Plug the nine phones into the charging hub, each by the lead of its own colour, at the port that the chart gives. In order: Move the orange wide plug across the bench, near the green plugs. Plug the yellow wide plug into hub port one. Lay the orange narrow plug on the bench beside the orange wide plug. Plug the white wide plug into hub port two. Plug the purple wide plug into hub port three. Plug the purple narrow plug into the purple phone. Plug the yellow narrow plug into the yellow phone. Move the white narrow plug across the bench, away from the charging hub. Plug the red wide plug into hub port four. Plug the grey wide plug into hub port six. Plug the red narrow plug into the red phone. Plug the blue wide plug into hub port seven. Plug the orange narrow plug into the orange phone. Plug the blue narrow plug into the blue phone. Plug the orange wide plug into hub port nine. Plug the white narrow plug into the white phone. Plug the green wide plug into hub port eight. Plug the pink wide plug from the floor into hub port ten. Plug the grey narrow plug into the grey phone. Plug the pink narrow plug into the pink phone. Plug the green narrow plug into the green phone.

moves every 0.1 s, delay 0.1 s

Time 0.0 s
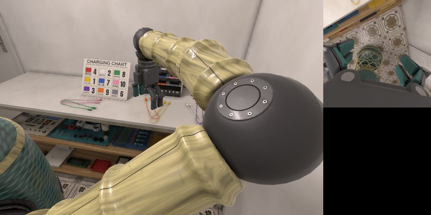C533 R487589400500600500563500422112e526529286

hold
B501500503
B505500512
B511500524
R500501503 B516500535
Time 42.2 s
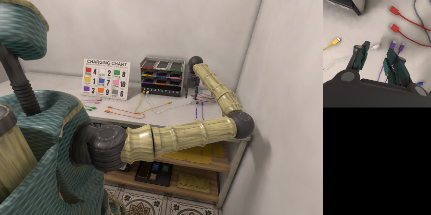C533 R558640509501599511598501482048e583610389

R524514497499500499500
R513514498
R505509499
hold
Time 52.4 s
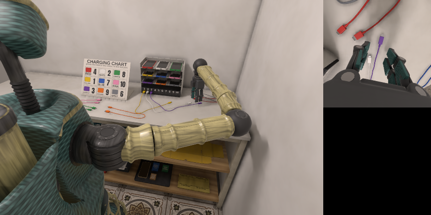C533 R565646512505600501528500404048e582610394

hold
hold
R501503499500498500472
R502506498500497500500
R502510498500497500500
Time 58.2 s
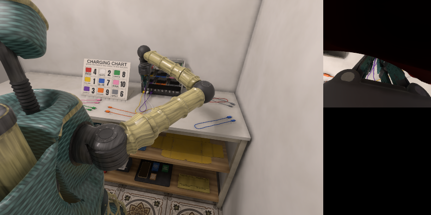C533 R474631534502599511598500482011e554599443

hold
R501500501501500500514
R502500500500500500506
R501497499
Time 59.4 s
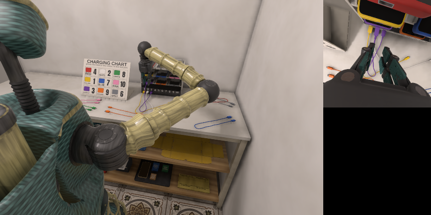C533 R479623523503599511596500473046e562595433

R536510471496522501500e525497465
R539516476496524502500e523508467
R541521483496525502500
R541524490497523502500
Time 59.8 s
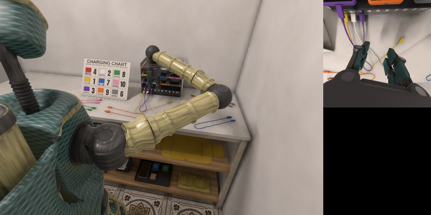C533 R495629511503600506582501443049e571596417

R539526495497521502500
R532527499498517501500
R523526501499511501500
R512521501499506500500
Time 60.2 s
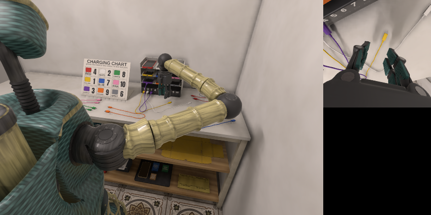C533 R510640509501600502563500422049e576600409

R505516500
R501509500
hold
hold
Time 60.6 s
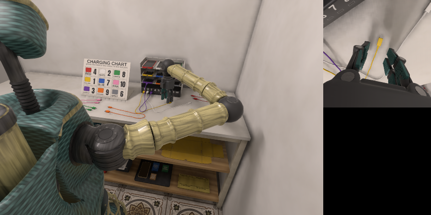C533 R513647509501600501560500420049e576601408

hold
R500503500501501500472e500505500
R500507501
R500510501500501500500
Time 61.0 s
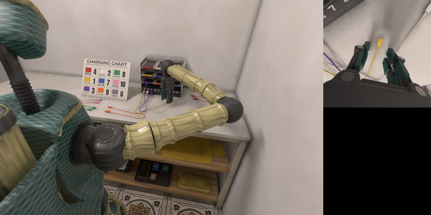C533 R513648509501600501559500419025e577603408

R500511500
R500511499
R500509500
R499507500
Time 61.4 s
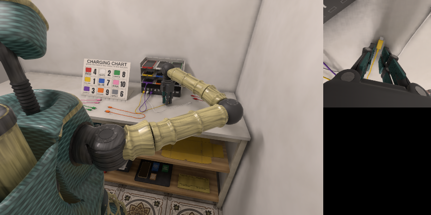C533 R513653509502600501559500419020e577604407

R499505500500500500488
hold
hold
R500502500
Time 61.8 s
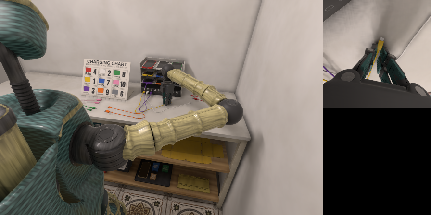C533 R513654509501600501559500419012e577604407

R499500500
R497492500
R494481502500499500490
R486470504500494500500
R477467506500489500500e491490517
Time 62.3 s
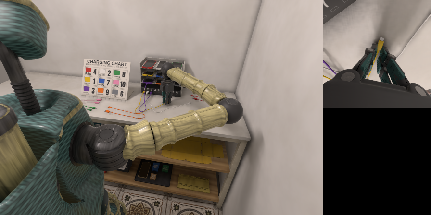C533 R511648510501600501560500420012e576601410

R469468509500484499500e487491524
R466470511500481499500
R465470512500479500500
R466469512500478500500
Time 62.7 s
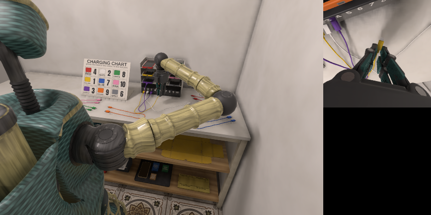C533 R498634514502600502578500438011e569596421

R466469512501478500500
R466471510501479500500
R467473510501481500500e480478521
R469477512500484500500e479476520
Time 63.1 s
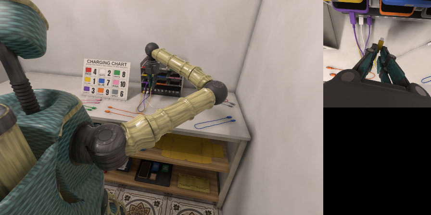C533 R484621520501600503594500466011e561588432

R476482516500488500500
R484489519500492500500
R493497519
R497502517501499500500
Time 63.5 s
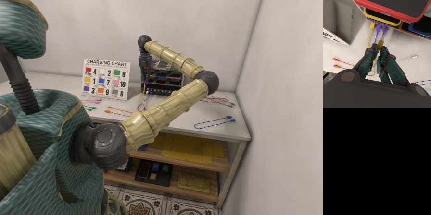C533 R475615527500600502598500482011e553583440

R499502510
hold
hold
hold
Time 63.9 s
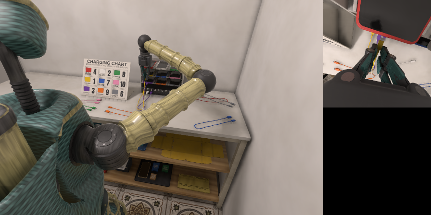C533 R475616531501600503598500482011e553584441

hold
hold
hold
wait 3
R498500502
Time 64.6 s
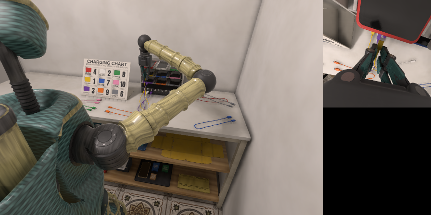C533 R475616531501600503598500482011e553584441

R498500504
R498500505
R499499505
R500499505
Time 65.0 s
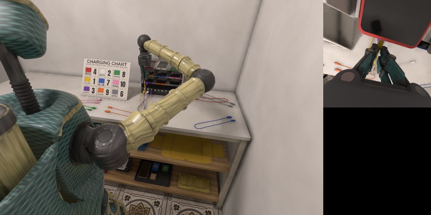C533 R474616533501600503598500482011e551583443

R500499505
R500499505
R501499505
R501500506
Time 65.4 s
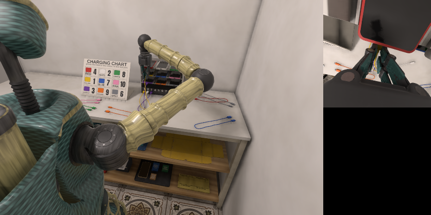C533 R474615534500600502598500482011e550583443

R501500507
R501500508
R500500500500500500500
R500500500501500500500
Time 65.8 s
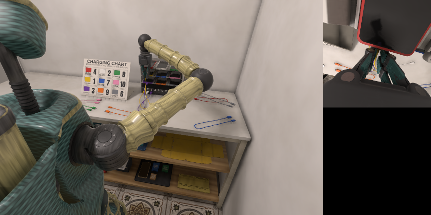C533 R475615535500600501598500482011e550583444

hold
hold
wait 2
R500499501501500500514
R500498500501500500505
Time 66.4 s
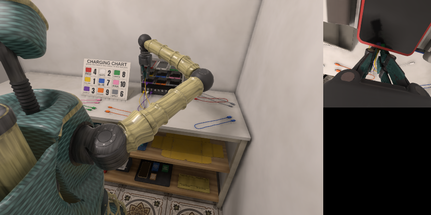C533 R475616535500600502598500482011e550583444

R500495499
R499491498
R499486495
R499484492500500500532e502487494
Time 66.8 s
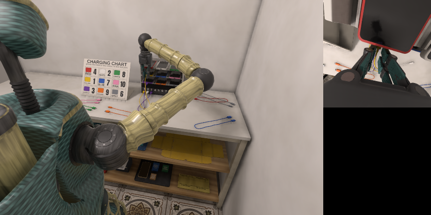C533 R475613534500600503598500482016e550581443

R502485485500502500500e506486489
R507489477500504500500e513494484
R518497469500509500500
R529505464500515500500
